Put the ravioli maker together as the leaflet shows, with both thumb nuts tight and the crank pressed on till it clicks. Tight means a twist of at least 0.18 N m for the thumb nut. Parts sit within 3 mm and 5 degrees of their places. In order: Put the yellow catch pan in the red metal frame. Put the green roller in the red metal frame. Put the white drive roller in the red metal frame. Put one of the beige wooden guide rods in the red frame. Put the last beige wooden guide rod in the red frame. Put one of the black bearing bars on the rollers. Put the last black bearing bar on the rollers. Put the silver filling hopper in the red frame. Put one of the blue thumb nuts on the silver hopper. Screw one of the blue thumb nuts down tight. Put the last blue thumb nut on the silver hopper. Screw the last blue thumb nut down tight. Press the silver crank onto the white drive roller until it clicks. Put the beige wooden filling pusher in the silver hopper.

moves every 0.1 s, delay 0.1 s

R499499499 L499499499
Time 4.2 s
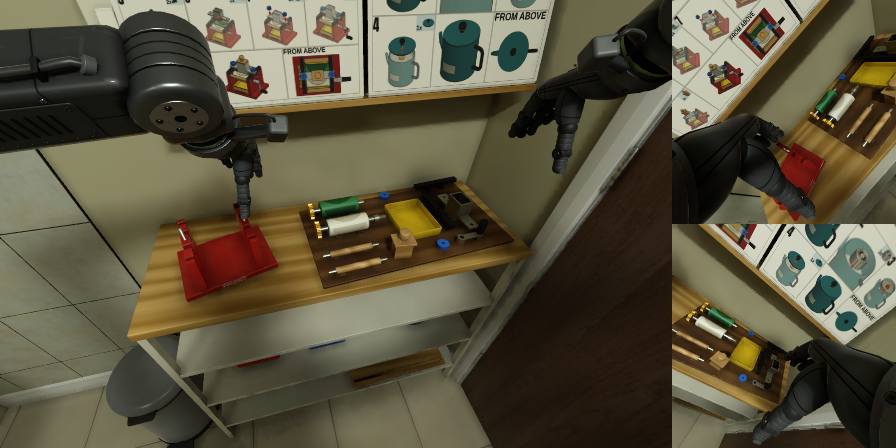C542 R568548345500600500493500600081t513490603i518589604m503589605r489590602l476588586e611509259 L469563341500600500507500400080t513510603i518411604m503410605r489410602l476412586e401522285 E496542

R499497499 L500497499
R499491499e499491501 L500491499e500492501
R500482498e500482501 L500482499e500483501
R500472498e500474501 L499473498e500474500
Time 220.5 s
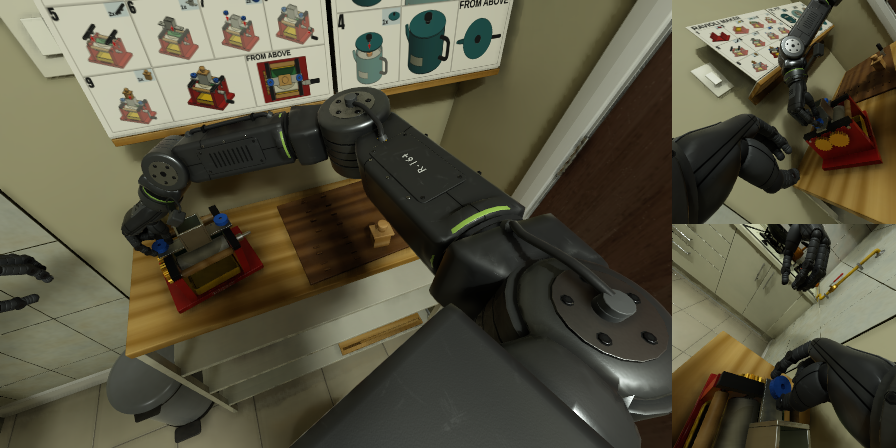C550 R413618337500600501403500475007t501524605i523549605m506537561r492534555l482533549e508557341 L385604307516589543468545417019t512477604i518444605m503445605r490444602l477442592e381563198 E462550

Rt512509497i494495497
Rt511510497i494494497
Rt510511497i495492497
Rt508511497
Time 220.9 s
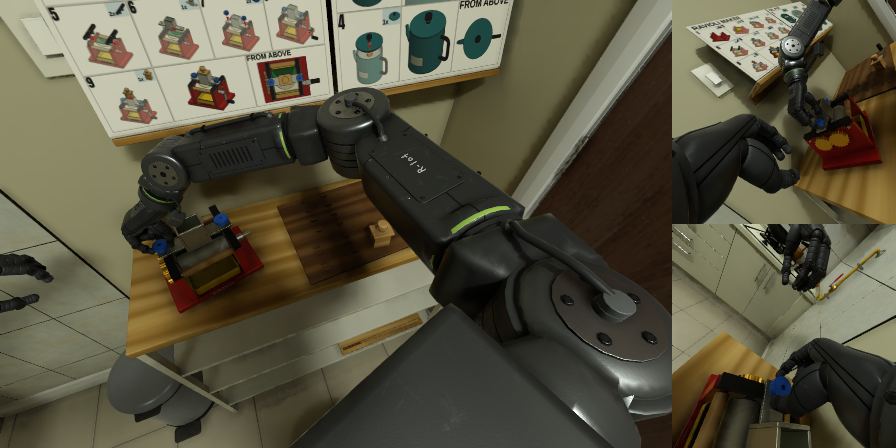C550 R413618337500600501403500475012t511521605i515554605m506537561r492534555l482533549e508557341 L385604307516589543468545417019t512477604i518444605m503445605r490444602l477442592e381563198 E462550

Rt504500499i498502500
Rt502497499i499504500
Rt501495500i499505500
Rt497496500i501504500
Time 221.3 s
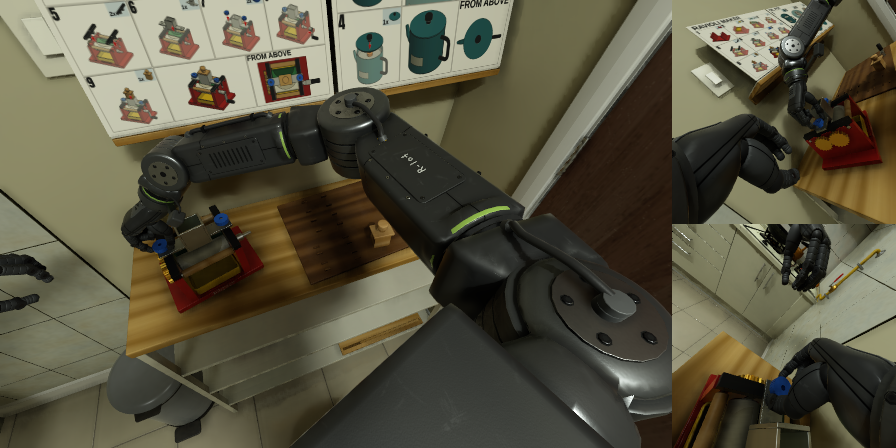C550 R413618337500600501403500475015t515519604i513557605m506537561r492534555l482533549e508557341 L385604307516589543468546417019t512477604i518444605m503445605r490444602l477442592e381563198 E462550

Rt491499500i508501500
Rt485504500i513497500
Rt485507500i514493500
Rt491508500i508492500
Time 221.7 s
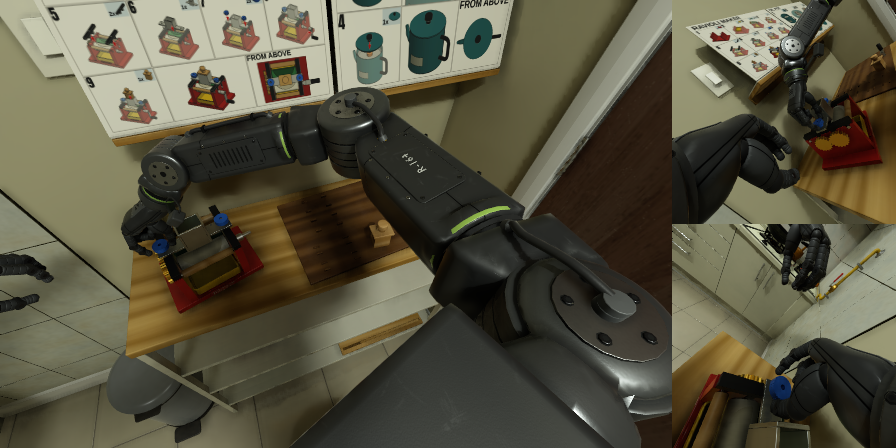C550 R413618337500600501403500475016t503519604i523558606m506537561r492534555l482533549e508557341 L385604307516589543468546417019t512477604i518444605m503445605r490444602l477442592e381563198 E462550

Rt500510500i500491499
Rt507511500i495489498
Rt509512499i493490497
Rt509508500i495494498
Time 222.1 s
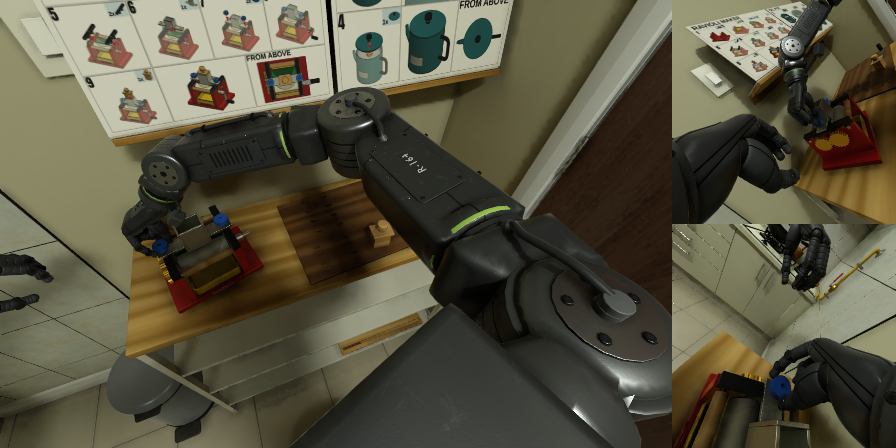C550 R413618337500600501403500475005t499525605i526548605m506537561r492534555l482533549e508557341 L385604307516589542468545417019t512477604i518444605m503445605r490444602l477442592e381563198 E462550

Rt510507499i495495498
Rt511507499i495495498
Rt511507498i494495497
Rt512508498i494494497
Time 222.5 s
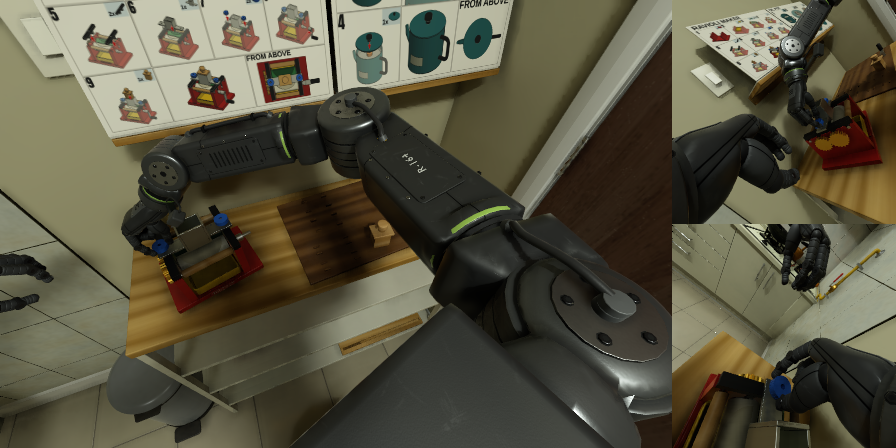C550 R413618337500600501403500475009t502523605i521551606m506537561r492534555l482533549e508557341 L385604307516589543468545417019t512477604i518444605m503445605r490444602l477442592e381563198 E462550

Rt511509497i494493497
Rt511510497i495492497
Rt510511497
hold
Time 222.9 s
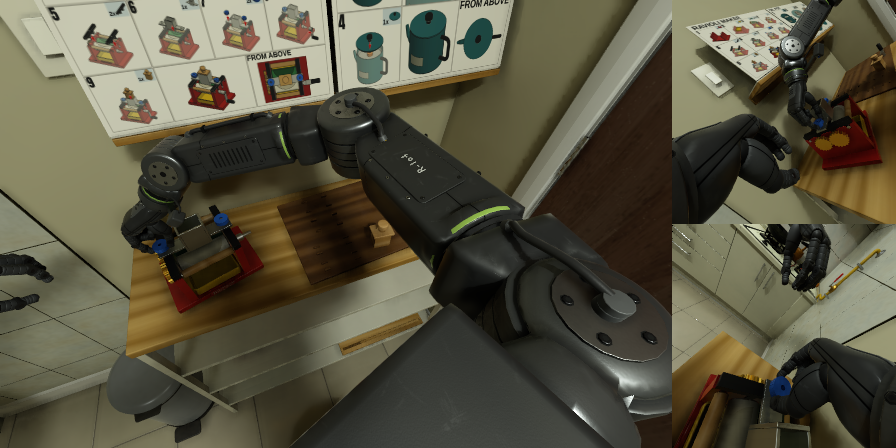C550 R413618337500600501403500475012t510521604i515555605m506537561r492534555l482533549e508557341 L385604307516589543468546417019t512477604i518444605m503445605r490444602l477442592e381563198 E462550

Rt503499500i498503500
Rt501495500i498505500
Rt500495500i499505500
Rt494497500i505502500
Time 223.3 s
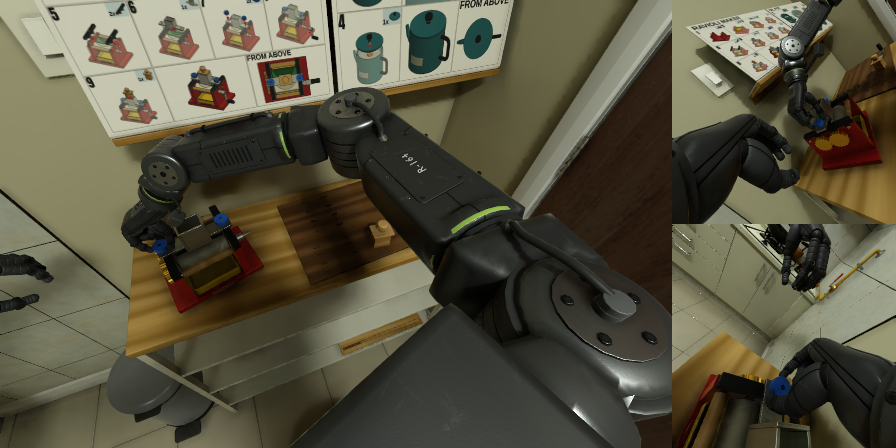C550 R413618337500600501403500475017t514519604i512558605m506537561r492534555l482533549e508557341 L385604307516589543468546417019t512477604i518444605m503445605r490444602l477442592e381563198 E462550

Rt488502500i512498500
Rt484506500i515494500
Rt488508500i510493500
Rt496509500i503492500
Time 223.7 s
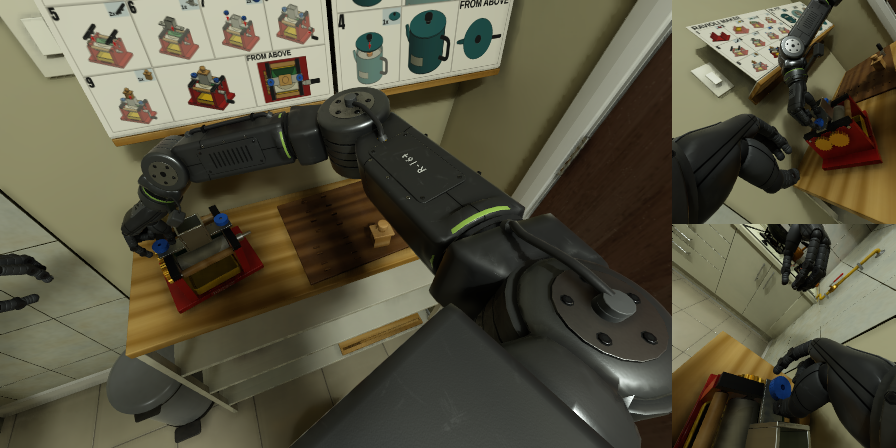C550 R413618337500600501403500475014t500520605i526556606m506537561r492534555l482533549e508557341 L385604307516589543468545417019t512477604i518444605m503445605r490444602l477442592e381563198 E462550

Rt505511499i496490498
Rt509512499i494489497
Rt510508500i495493498
Rt509507499
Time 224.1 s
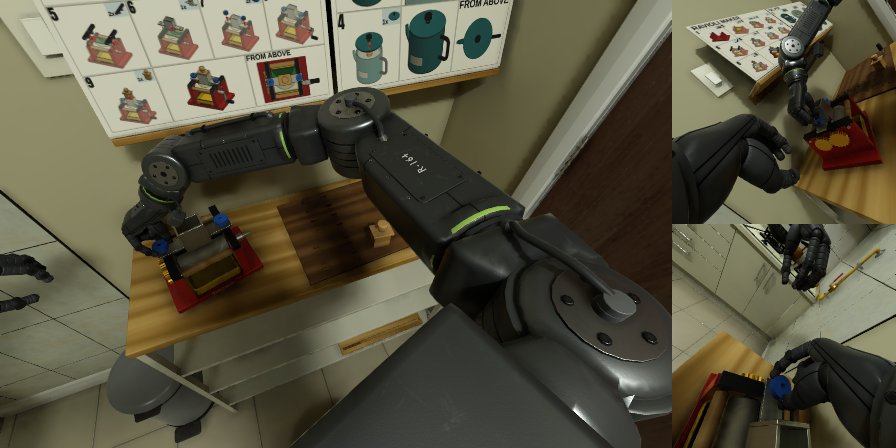C550 R413618337500600501403500475004t499526605i525548605m506537561r492534555l482533549e508557341 L385604307516589542468545417019t512477604i518444605m503445605r490444602l477442592e381563198 E462550

Rt510507499i496495498
Rt511507498i495495497
Rt511508498i494495497
Rt511509497i493495497
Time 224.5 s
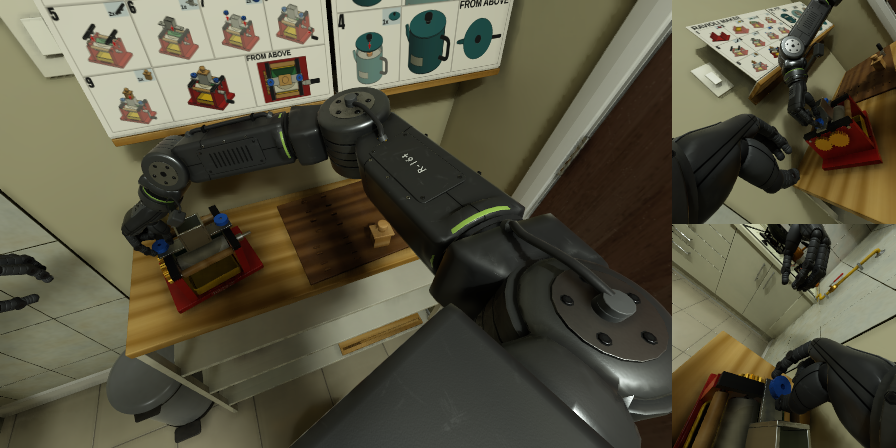C550 R413618337500600501403500475009t504522605i521551605m506537561r492534555l482533549e508557341 L385604307516589542468545417019t512477604i518444605m503445605r490444602l477442592e381563198 E462550

Rt511510497i494494497
Rt510511497i495492498
Rt508511497
Rt504500500i498502500
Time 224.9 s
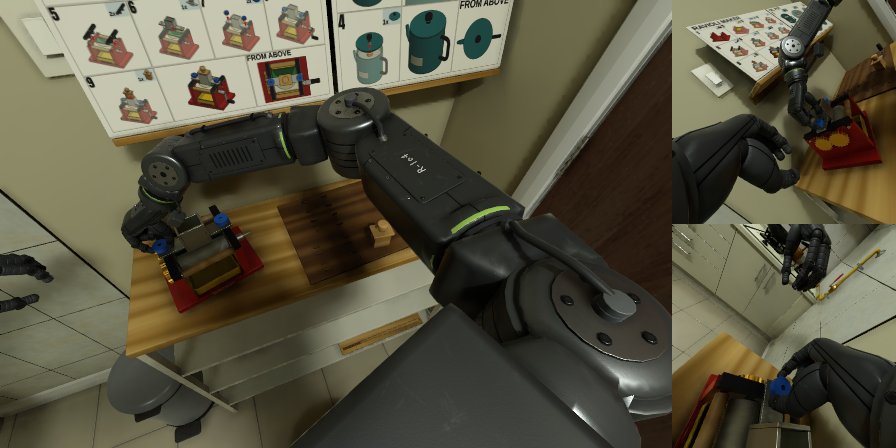C550 R413618337500600501403500475012t513521604i513555606m506537561r492534555l482533549e508557341 L385604307516589543468546417019t512477604i518444605m503445605r490444602l477442592e381563198 E462550

Rt502496500i499504500
Rt500495500i499505500
Rt496496500i503504500
Rt489500500i509500500
